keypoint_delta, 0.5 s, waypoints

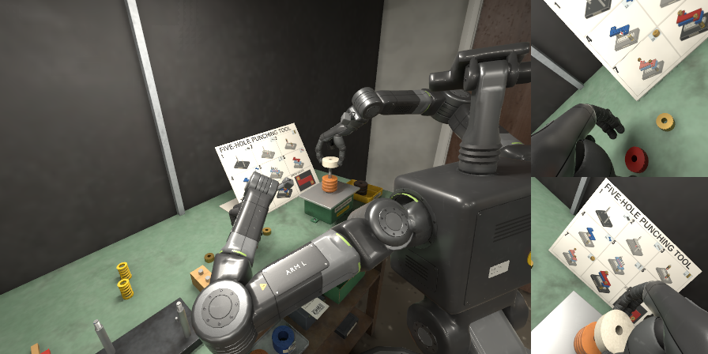R 201 346 849, 0 100 -1, -77 0 64, 51, tips 15 12 124, 24 78 125, 6 79 125, -11 43 56, -22 41 51. L -79 493 668, 0 100 0, 58 0 -82, 59, tips 15 -10 124, 23 -84 126, 6 -83 126, -10 -40 66, -22 -39 60. Base. Camera 553, -3 42 91, 100 7 0

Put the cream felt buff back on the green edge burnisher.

R499506500489499509512499490t501515499i499492499m500493499r500500500l501499501 L499513500503499496498499503t500499500i500500500m500500500r500500500l500500500
